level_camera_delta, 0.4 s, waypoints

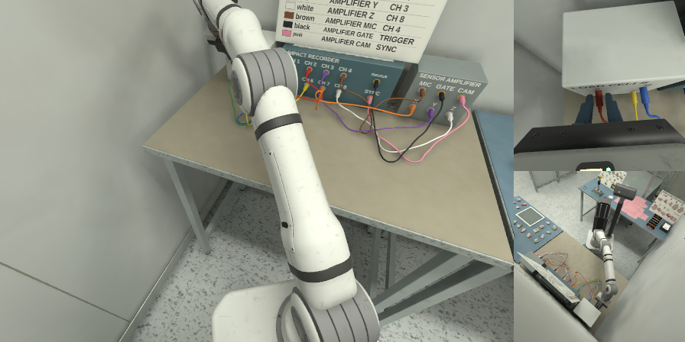R -77 370 836, 19 85 49, 93 1 -37, 21. Base. Head -10 49. Camera 475, 0 76 65, 100 0 0

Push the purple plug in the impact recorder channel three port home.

R496490490499500500501 B499500500 E501500
